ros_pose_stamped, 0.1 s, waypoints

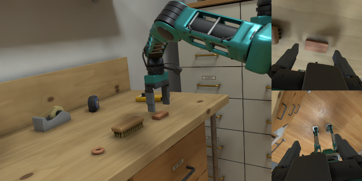R 406 56 216, 0 0 -100, 0 -100 0, 94. L 553 411 51, -1 0 -100, 71 -71 0, 94. Camera -437 601 327, 97 -10 -20, -13 -99 -11
right_pose: {position: {x: 0.4058, y: 0.0555, z: 0.2161}, orientation: {x: -1.000, y: 0.000, z: 0.000, w: 0.000}}
right_gripper: {position: 0.0940}
left_pose: {position: {x: 0.5529, y: 0.4106, z: 0.0508}, orientation: {x: -0.924, y: -0.383, z: 0.003, w: 0.001}}
left_gripper: {position: 0.0940}

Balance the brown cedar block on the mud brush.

left_pose: {position: {x: 0.5524, y: 0.4104, z: 0.0408}, orientation: {x: -0.924, y: -0.383, z: 0.002, w: 0.001}}
